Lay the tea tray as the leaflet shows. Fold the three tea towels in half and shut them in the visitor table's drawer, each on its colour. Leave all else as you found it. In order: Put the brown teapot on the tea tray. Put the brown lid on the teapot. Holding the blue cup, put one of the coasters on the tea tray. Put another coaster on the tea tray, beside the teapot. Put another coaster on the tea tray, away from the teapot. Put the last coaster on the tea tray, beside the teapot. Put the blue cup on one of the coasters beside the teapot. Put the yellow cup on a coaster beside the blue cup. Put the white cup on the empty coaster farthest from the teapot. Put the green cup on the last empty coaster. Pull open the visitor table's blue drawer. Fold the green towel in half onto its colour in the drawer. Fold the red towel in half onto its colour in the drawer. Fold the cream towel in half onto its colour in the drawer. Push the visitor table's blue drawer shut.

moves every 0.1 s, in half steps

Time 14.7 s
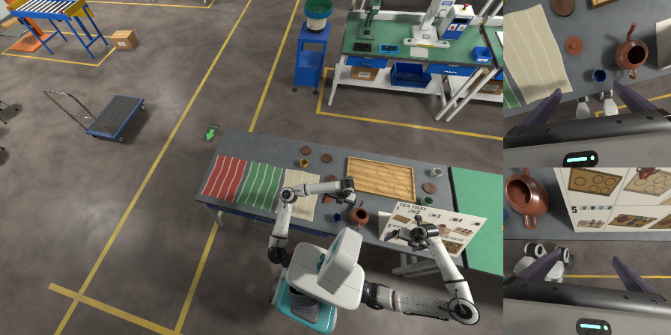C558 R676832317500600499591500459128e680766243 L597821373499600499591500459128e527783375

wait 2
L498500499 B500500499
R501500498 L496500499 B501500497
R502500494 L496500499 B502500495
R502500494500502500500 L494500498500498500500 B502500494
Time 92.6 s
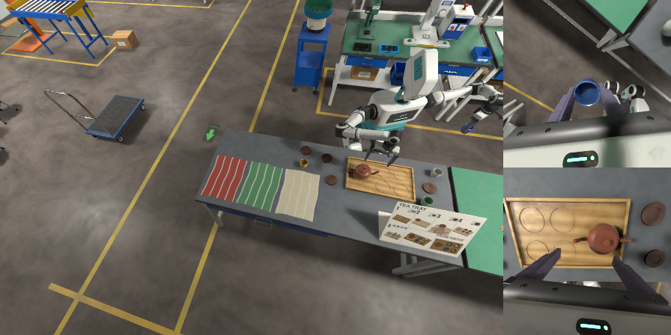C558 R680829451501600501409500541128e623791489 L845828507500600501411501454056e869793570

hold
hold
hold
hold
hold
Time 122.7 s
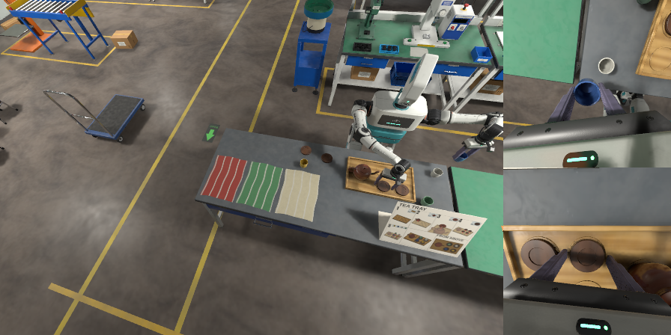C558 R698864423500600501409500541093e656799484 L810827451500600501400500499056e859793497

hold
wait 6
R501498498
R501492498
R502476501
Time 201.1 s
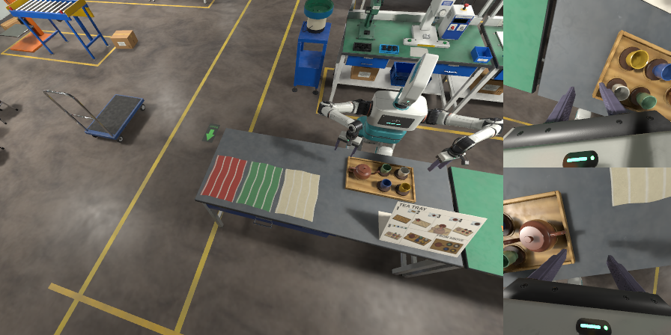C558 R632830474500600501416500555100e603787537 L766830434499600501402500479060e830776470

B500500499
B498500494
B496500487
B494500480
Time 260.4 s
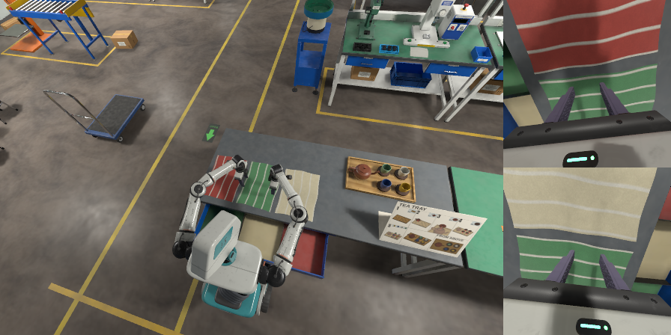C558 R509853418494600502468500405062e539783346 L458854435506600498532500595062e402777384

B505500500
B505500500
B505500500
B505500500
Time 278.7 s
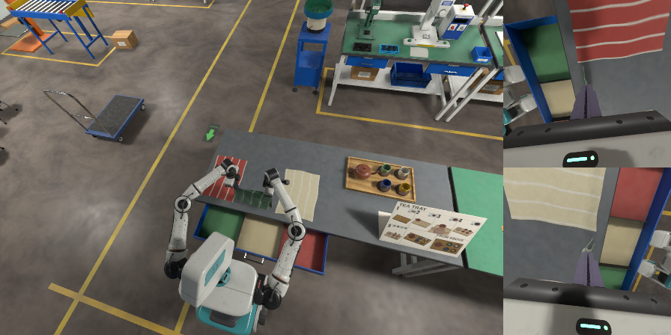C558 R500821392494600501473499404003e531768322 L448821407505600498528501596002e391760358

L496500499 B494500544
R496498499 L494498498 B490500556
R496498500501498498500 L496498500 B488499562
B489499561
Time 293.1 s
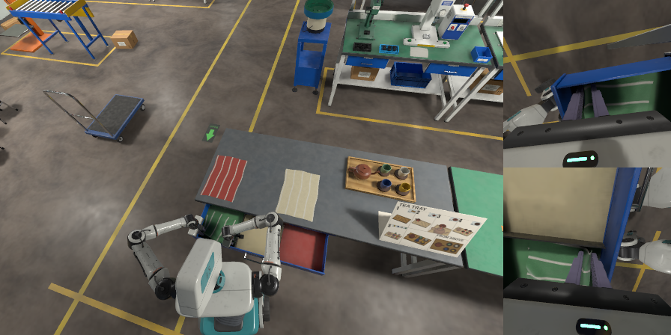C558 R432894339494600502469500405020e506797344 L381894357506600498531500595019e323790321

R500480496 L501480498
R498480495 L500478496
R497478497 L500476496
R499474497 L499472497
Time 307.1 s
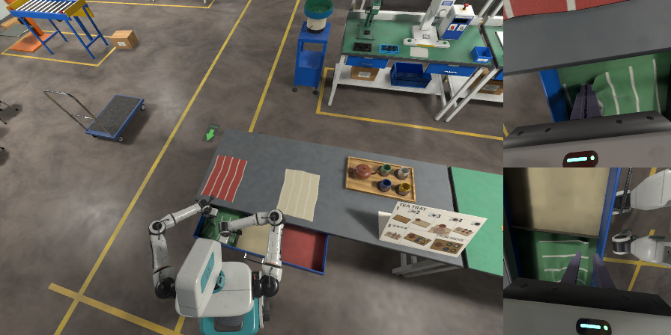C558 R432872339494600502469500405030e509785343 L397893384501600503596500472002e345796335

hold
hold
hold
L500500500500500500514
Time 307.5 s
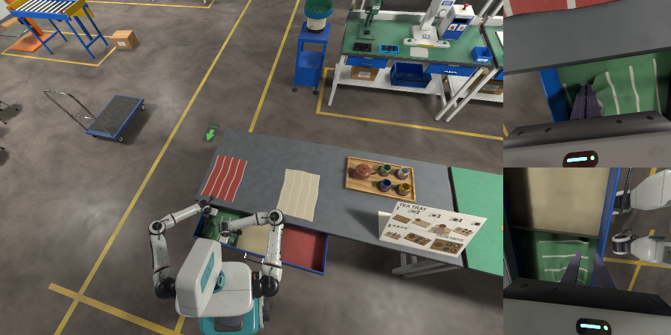C558 R432872339494600502469500405030e509785343 L397894384501600503596500472002e345796335

L500500500500500500504
L498500499500498500507
hold
L500502500
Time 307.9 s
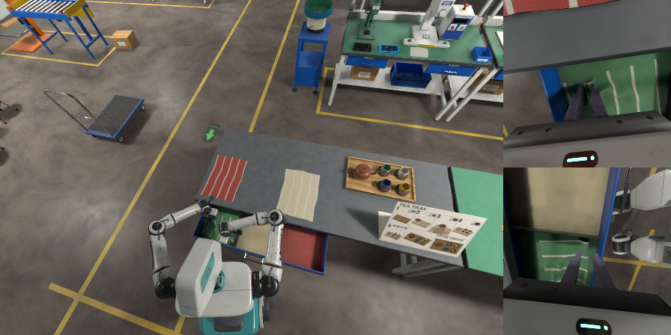C558 R432872339494600502469500405030e509785343 L397894384501600503596500473016e345796335

L500504500
L500506500
L500504500500502500515
L499502502500502500505
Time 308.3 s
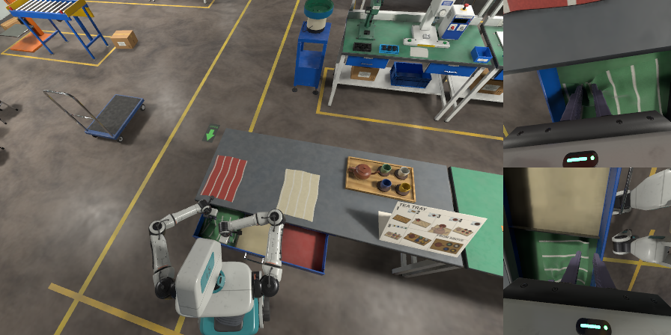C558 R432872339494600502469500405030e509785343 L397894384501600503596500472031e345797335

L497502501
L498502499500500500511
L500500500
L500496500500500500523
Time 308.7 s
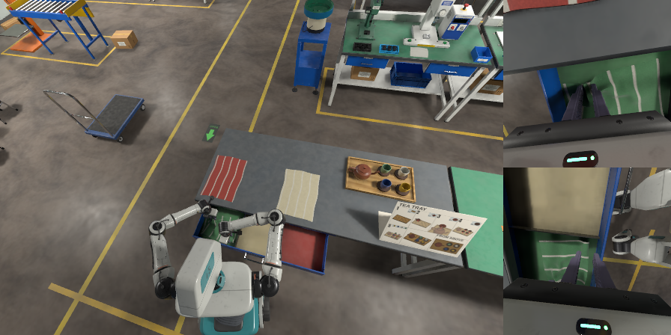C558 R432872339494600502469500405030e509785343 L397895384501600503596500472021e345797335

L500488500
L500482500500500500523
L501476498
L502470494
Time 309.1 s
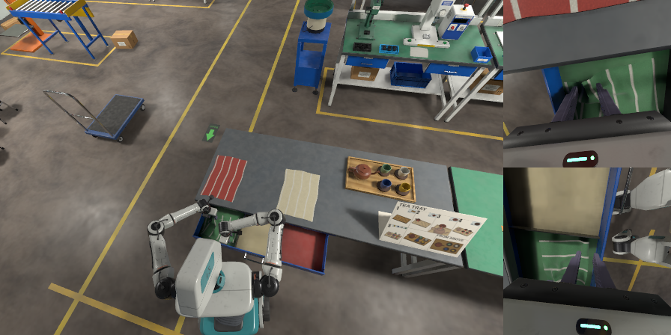C558 R432872339494600502469500405030e509785343 L397890383501600503596500472045e344795335

L502464494
L501460496
L501456496
L504454495
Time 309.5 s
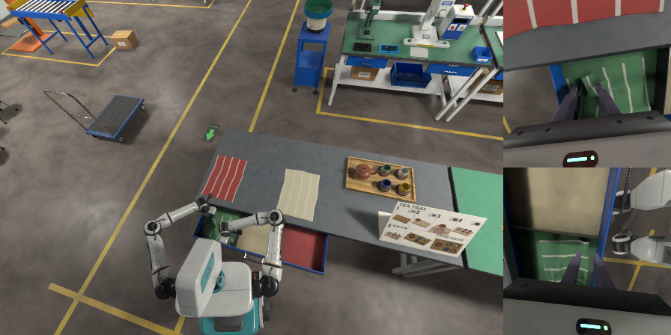C558 R432872339494600502469500405030e509785343 L397881382501600503596500472045e342790334

L505454493
L505458493
L502468494
L501480496
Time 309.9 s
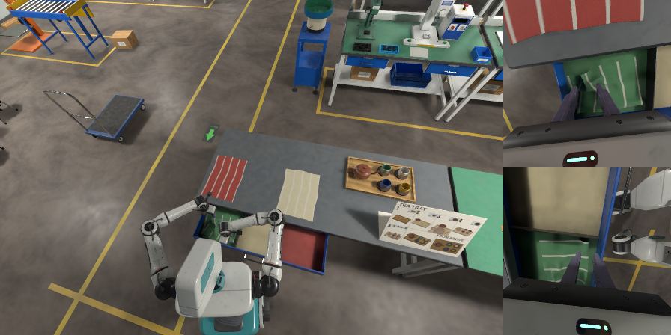C558 R432872339494600502469500405030e509785343 L398873381501600503596500472045e341786333

hold
L500498500
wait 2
L499506502
L497516503e504498501
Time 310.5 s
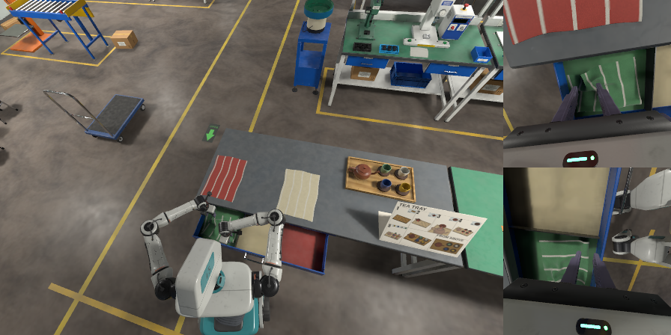C558 R432872339494600502469500405030e509785343 L398872381501600503596500472045e341785333

L496528505e504504501
L494534509502500501503e505516504
L491542512
L491544512
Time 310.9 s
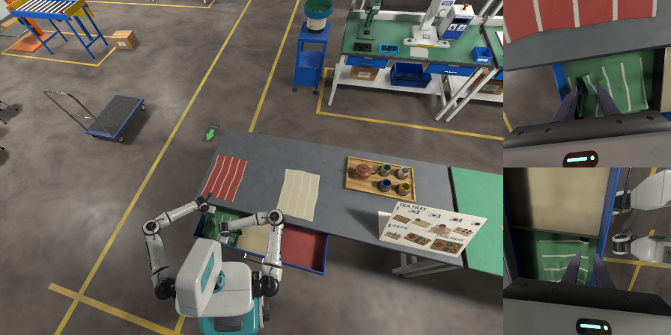C558 R432872339494600502469500405030e509785343 L397880383500600503596501472045e342788334

L494544509
L497542507500500500503
L500538506500498500496
L500532504
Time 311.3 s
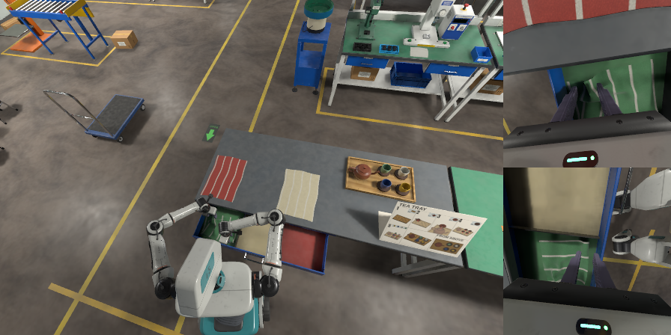C558 R432872339494600502469500405030e509785343 L396889385500600503596500472044e344794335

L501526503
L502524501501502498494
L500520500
L500516500500500500490
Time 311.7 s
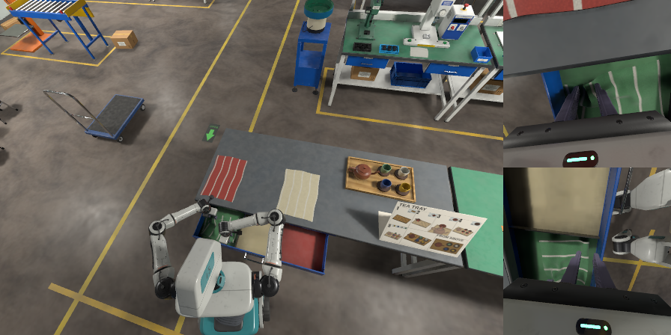C558 R432872339494600502469500405030e509785343 L396895385501600503596500472038e345797335

L500510500
L500506500
L500502500
hold
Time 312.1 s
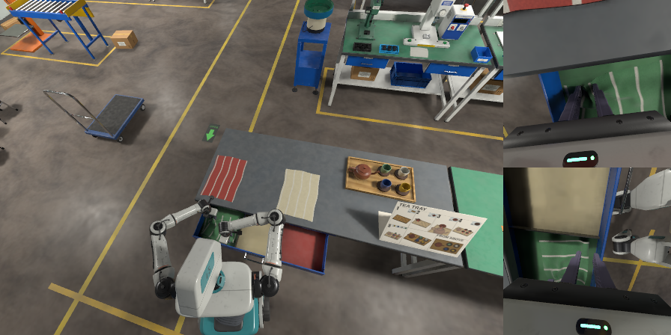C558 R432872339494600502469500405030e509785343 L396896385501600503596500472028e346798335

L500500500500500500490
L500500500
L500500500500500500497
L501502498
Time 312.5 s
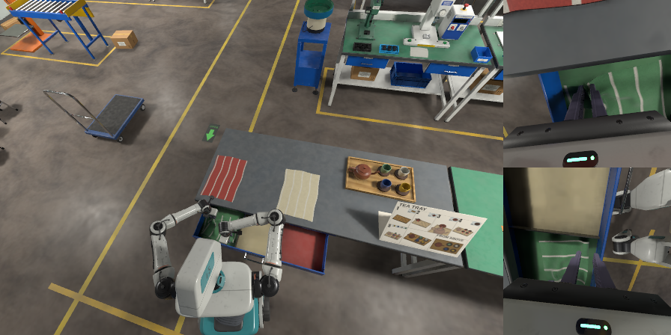C558 R432872339494600502469500405030e509785343 L396896385501600503596500472015e346798335

hold
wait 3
L500500500500500500505
L500502500
L500504500
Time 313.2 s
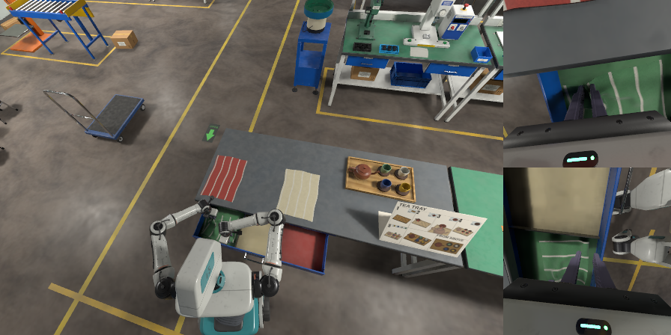C558 R432872339494600502469500405030e509785343 L396897385501600503596500472015e346798335

L500506500
L499506502500500500505
L499504502500500500495
L500504500
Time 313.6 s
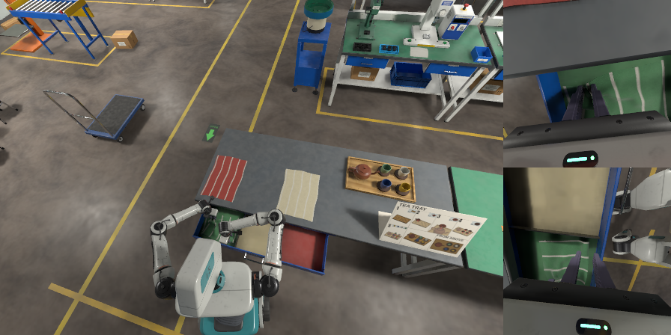C558 R432872339494600502469500405030e509785343 L396898385501600503596500472020e346799335

L500504500
L500506500
hold
L500506500500500500505
L497506501
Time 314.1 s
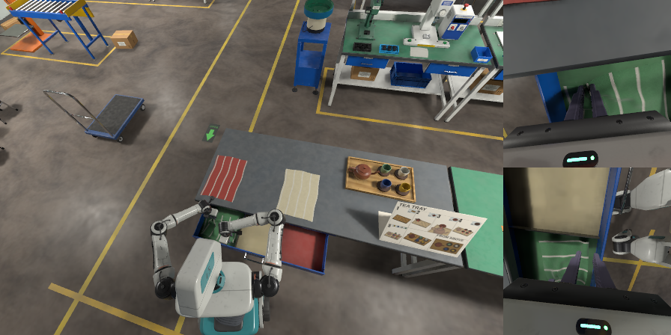C558 R432872339494600502469501405030e509785343 L396898385501600503596500472016e346799335

L496504500500500500509
L496504500
L494506500500500500505
L493506501
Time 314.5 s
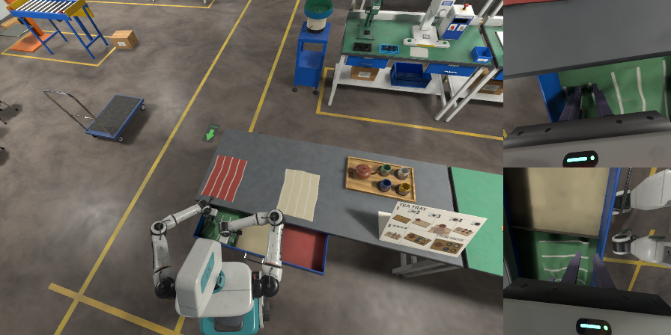C558 R432872339494600502469500405030e509785343 L396898385501600503596500472029e346799335

L493504501500500500504
L494504500
L494506500500500500505
L494504500
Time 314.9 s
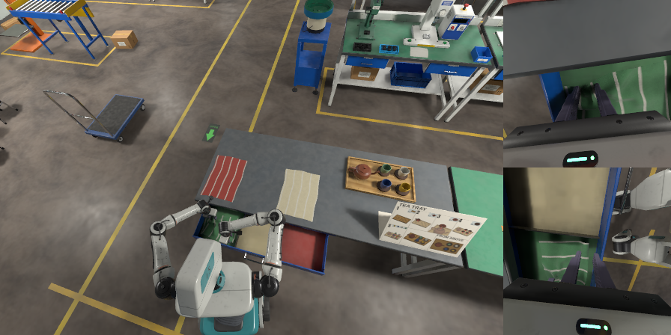C558 R432872339494600502469500405030e509785343 L395898386501600503596500472037e345799335

L493504501499500502504
hold
L496506500500500500505
L494506500
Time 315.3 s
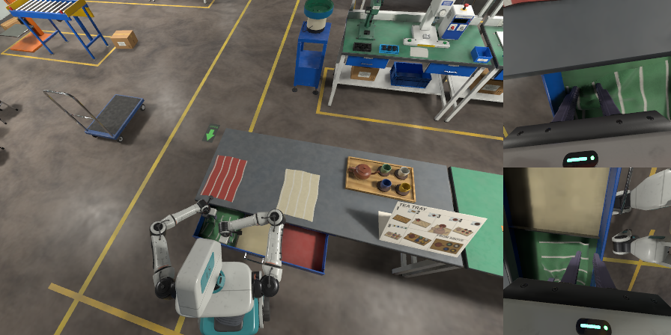C558 R432872339494600502469500405030e509785343 L394898386501600503596500472045e345799335

L494504500500500500504
L493504501
L493506501500500500505
L493506501
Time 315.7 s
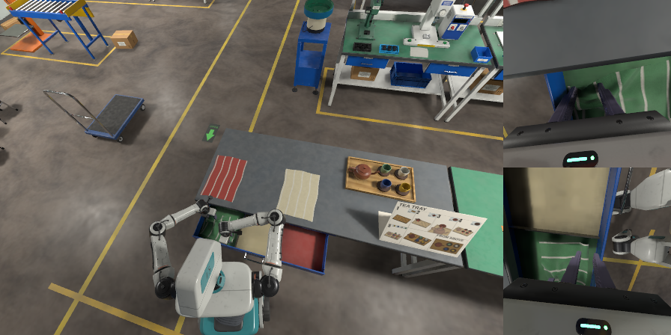C558 R432872339494600502469500405030e509785343 L393898386501600503596500472053e344799334

L494504500
hold
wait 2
L498502499
L496498499
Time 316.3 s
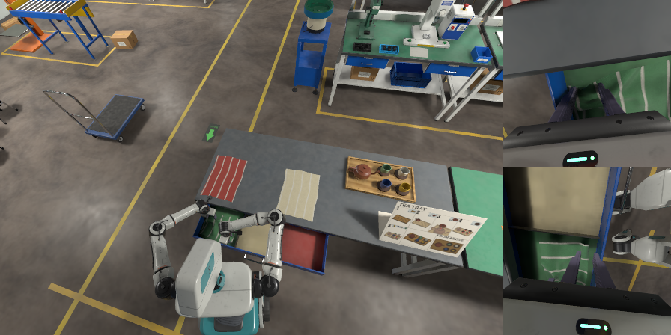C558 R432872339494600502469500405030e509785343 L393898386501600503596500472053e344799334

L498490499
L501482498
L503476497500502500500
L503474497
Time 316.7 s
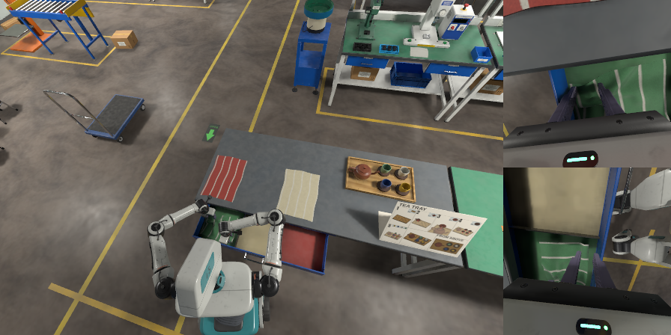C558 R432872339494600502469500405030e509785343 L392895386501600503596500472053e343797334

L505470498
L504468495
L501466492
L500460494
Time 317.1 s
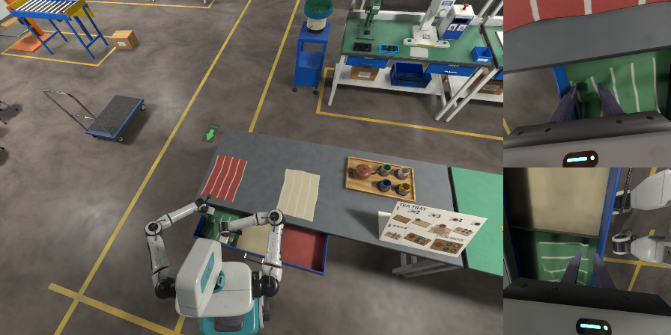C558 R432872339494600502469500405030e509785343 L393888385501600504596500471053e341793333

L501456492
L503454493500498500500
L502460490499494502500
L500466489499490502504
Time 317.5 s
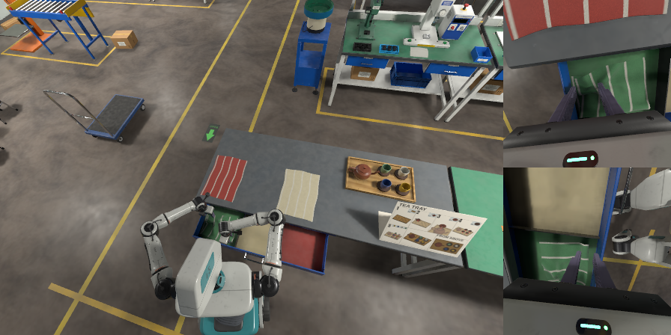C558 R432872339494600502469500405030e509785343 L394878383500600504596501474053e339788332

L496476488498482499500
L496482488498476499500
L494488487498472499500
L493492486498468499500
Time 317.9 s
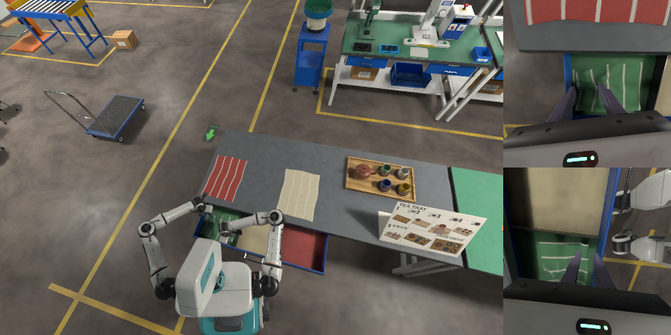C558 R432872339494600502469500405030e509785343 L393874380500600503600500491057e337786331

L492494488496468500500
L494494489496470500500e497488497
L494492489498468499500
L494492489498468499500
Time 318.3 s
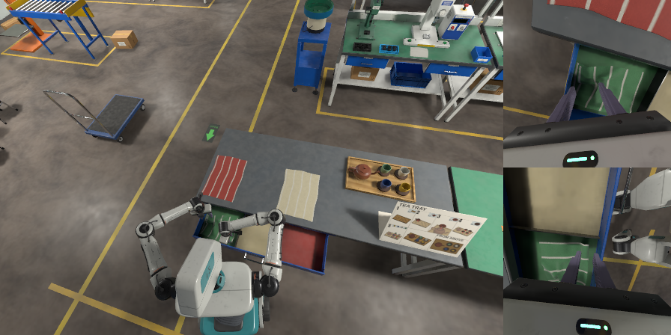C558 R432872339494600502469500405030e509785343 L391872377500600501599500516057e336784330

L494492489498470499504
L494492489498470499500
L494492487497470501500
L494492489497474501500
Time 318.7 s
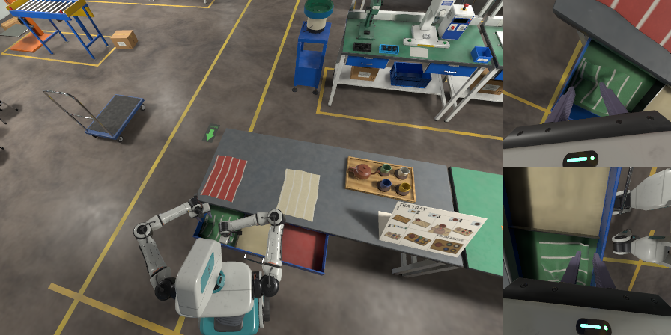C558 R432872339494600502469500405030e509785343 L390870375500600499592500538061e334783328

L495494491498482499500
L498496495498488499500
hold
L500500500500500500503
